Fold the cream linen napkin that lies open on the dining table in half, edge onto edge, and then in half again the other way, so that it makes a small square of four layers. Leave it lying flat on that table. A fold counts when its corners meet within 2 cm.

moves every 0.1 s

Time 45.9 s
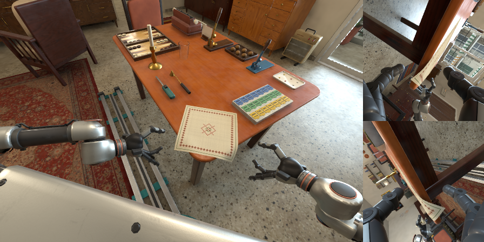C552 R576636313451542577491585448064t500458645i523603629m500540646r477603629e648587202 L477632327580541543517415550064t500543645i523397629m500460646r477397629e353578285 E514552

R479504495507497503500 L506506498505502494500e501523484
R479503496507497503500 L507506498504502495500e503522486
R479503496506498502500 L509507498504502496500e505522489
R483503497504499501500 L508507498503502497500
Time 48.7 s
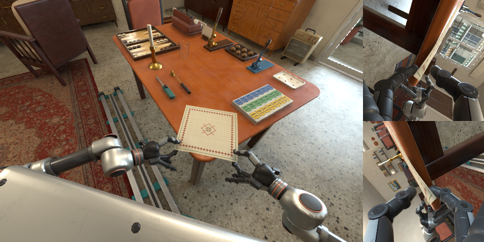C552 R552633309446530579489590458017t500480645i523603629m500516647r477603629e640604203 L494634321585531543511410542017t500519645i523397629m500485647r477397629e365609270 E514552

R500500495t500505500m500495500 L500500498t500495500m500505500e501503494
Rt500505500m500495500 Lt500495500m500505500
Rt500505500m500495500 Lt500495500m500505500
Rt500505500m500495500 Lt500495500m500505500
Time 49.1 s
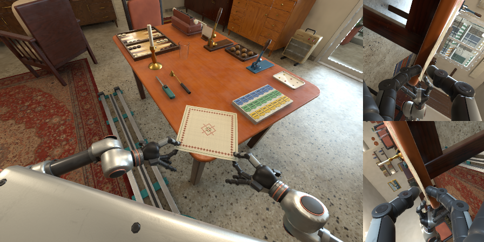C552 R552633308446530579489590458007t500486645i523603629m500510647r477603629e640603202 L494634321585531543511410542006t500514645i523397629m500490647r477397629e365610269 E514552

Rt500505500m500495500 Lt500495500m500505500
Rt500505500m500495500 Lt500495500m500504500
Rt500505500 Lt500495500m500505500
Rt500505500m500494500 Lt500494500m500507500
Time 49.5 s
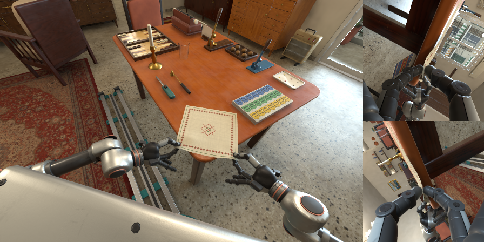C552 R552634308446530579489590458000t500489646i523603629m500507648r477603629e640603202 L494634321585531543511410542000t500510646i523397629m500493648r477397629e365610269 E514552

Rt500506499m500493499 Lt500493499m500507499
Rt500505499m500496499 Lt500493497i500501501m500509496r500501501
Rt500508497i500498501m500488495r500498501 Lt500487494i500504504m500518491r500505504
Rt500513494i500494505m500481490r500494505 Lt500482492i500506505m500525487r500506505
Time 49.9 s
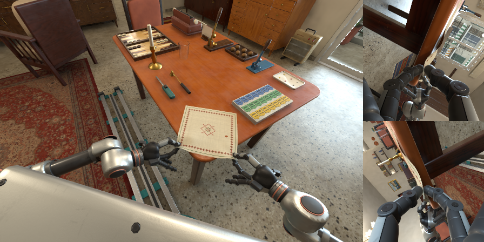C552 R552633308446530579489590458000t500490646i523601630m500507649r477601630e640603202 L494634321585531543511410542000t500510647i523399631m500493649r477399631e365610269 E514552

Rt500517492i500494505m500475487r500494505 Lt500482491i500506505m500526486r500506505
Ri500494505r500494505 Li500508506r500506505
Ri500494505r500494505 Li500506504r500506505
Ri500493505r500493505 Lr500507505
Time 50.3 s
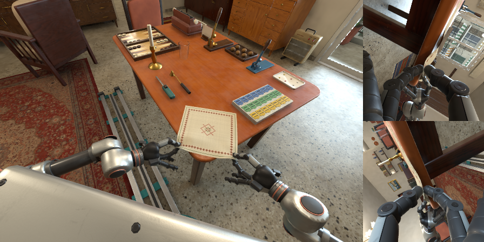C552 R552634308446530579489590458000t500490646i523595636m500507649r477595636e640603202 L494634321585531543511410542000t500510647i523412640m500493649r477406636e365610269 E514552

Ri500493504r500493504 Lt500482492i500501500r500507504
R500500500499500500500i500493504r500493504 Lr500506504
R500498500497500501500i500493504r500493504 L500498500497500501500r500507504
R500494501494500502500i500493504r500493504 L500495500494500502500r500507504
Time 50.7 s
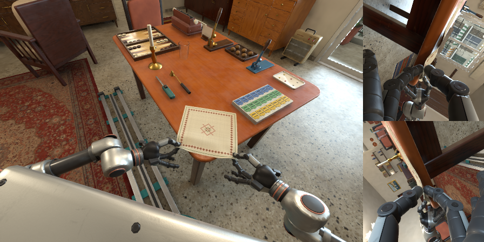C552 R552633308445532578488589455000t500490646i523586641m500507649r477586641e641602203 L494633320584533542512411545000t500510647i523416643m500493649r477414642e365610269 E514552

R500490502490500503500i500493504r500493504 L500491502489500503500r500505503
R501488503485500504500i500493504r500493504 L500487503485500503500r500504502
R502487503483500504500 L501486504484500504500r500503501
R501487503484500503500 L501487504484500504500r500502501
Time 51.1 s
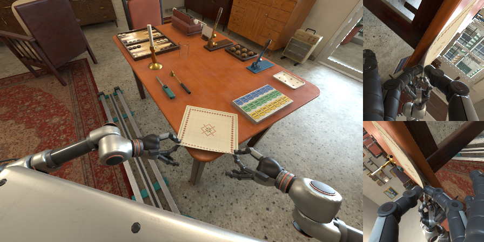C552 R552628309443544569483576438000t500490646i523579645m500507649r477579645e649590215 L494628322582546534516424563000t500510647i523416643m500493649r477420644e366609276 E514552

R501489504486500503500 L501488504486500503500r500502501
R501491504487499503500e509475522 L501490505488500503500r500502501
R500491504488499503500e510468526 L502492505489500503500i500495497
R501492505489500503500e508463528 L502492505489500503500r500501500
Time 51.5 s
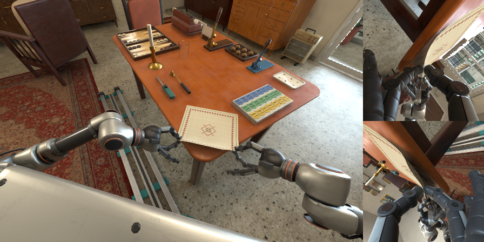C552 R552624310440554560480562424000t500490646i523578645m500507649r477578645e653579225 L494624323580555525519438576000t500510647i523415642m500493649r477421645e370609284 E514552

R501492506490500502500e506463527 L501492505490501503500r500501500
R502492506490500502500e504464524 L501493505491501502500
R502492507488500503500e502462524 L502492507488500503500
R502490510485499503500 L502490510485500504500
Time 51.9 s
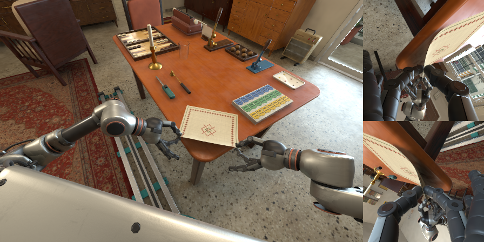C552 R553621313438560550477547415000t500491646i523578645m500507649r477578645e655563235 L495620326577562514522453586000t500510647i523411640m500493649r477422645e374609291 E514552

R503489512483499503500 L502489512484500504500
R503490513483500503500e495455526 L503490512484500504500
R503490513484500503500m500475486e491455526 L503491512484500504500
R502491512485499504500e486452528 L503492512485500504500
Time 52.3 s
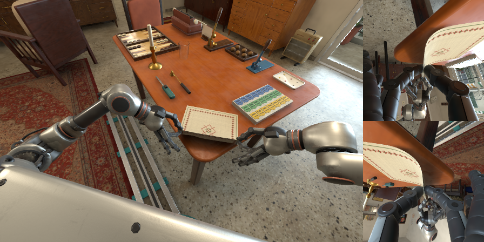C552 R554616318434567534477524406000t500491646i523578645m500507649r477578645e653544246 L496616331573568498524477594000t500510646i523411640m500493649r477422645e381609301 E514552

R503493512486500503500e482451528 L502493512487500504500
R504494511487501502500 L502495511488500503500
R503495510488501502500e490486516 L502495510489499503500
R501495510488500502500e498507510 L503495510489499503500
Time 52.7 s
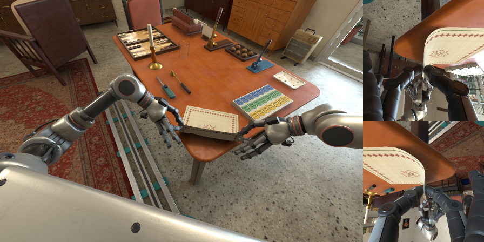C552 R556614323431569522475505403000t500492646i523578645m500507649r477578645e647530256 L497614335570570485524496597000t500510646i523411640m500493649r477422645e388608309 E514552

R503495512486500503500e500515509 L504495513488500503500
R503495515485500504500 L504495516487500503500
R503495518486500504500 L504495518486500504500
R503496518487500503500 L504496518487500504500
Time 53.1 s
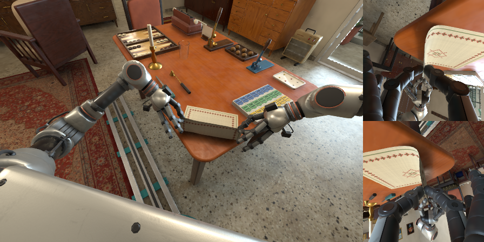C552 R557611329427568507475484404000t500494645i523578645m500507649r477578645e646536261 L498611342566569471524517595000t500509646i523411640m500493649r477422645e396606316 E514552

R504497518487499503500 L504497518488500503500
R504498518487500503500 L504498518487500503500
R504499518487500503500 L504499518487500504500
R504500518487500504500e490517519 L504500518488499504500
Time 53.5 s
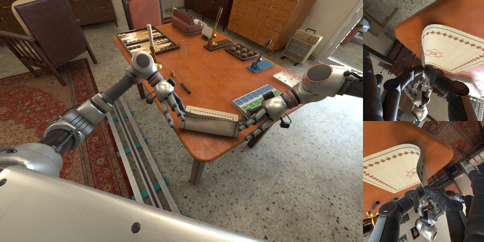C552 R558610337424565493477464410000t500494645i523578645m500506649r477578645e641541270 L500610350563565457523537590000t500509646i523411640m500493649r477422645e405604323 E514552

R504501518487500504500e490522518 L504501518488499503500
R504502518488500503500e488522520 L504502518488500503500
R503503518488500503500e487523520 L504503517488500503500
R503503518488500503500e485523519 L504503517488500504500
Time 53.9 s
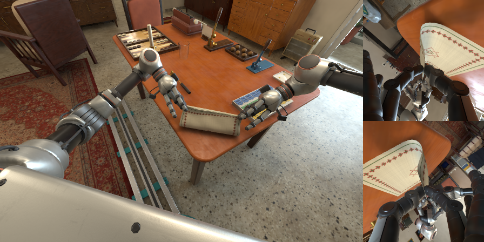C552 R560611345421558481480446418000t500494645i523578645m500506649r477578645e636551279 L502612357560559446521554581000t500509646i523411640m500493649r477422645e414602328 E514552

R504504517489500503500e484522518 L504503518489500503500
R504505517491500502500e485519515 L504504517492499502500
R503504515e488515511 L503504514496499502500
R502504512e491511508 L502504511
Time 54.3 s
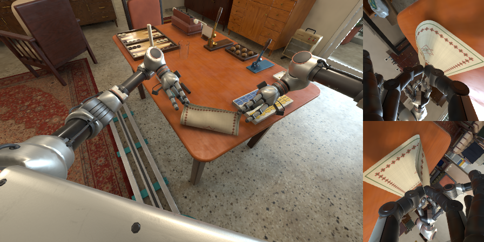C552 R561613351420554475482437424000t500494645i523578645m500506648r477578645e629559285 L503613364559554440519563575000t500509646i523411640m500493649r477422645e422598332 E514552

R501502508e494508505 L502503508501500500500
R501502504e498506501 L501502505
R500501502
hold
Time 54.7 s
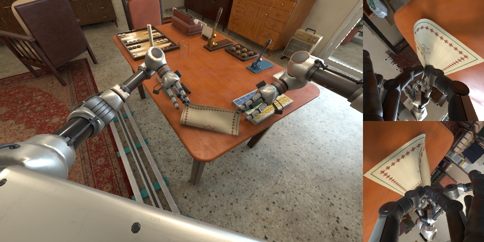C552 R562614353420554475481437424000t500494645i523578645m500506648r477578645e628562287 L503614366559555440519563576000t500509646i523411640m500493649r477422645e424597333 E514552

hold
hold
hold
hold
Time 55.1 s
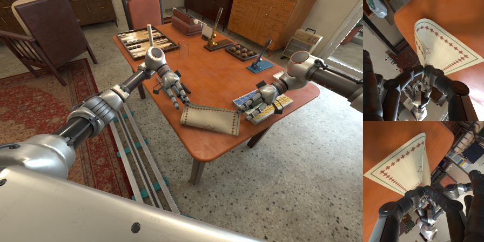C552 R562614353420554475481438424000t500494645i523578645m500506648r477578645e628562287 L503614366559555440519563576000t500509646i523411640m500493649r477422645e423597333 E514552

hold
hold
hold
hold
hold
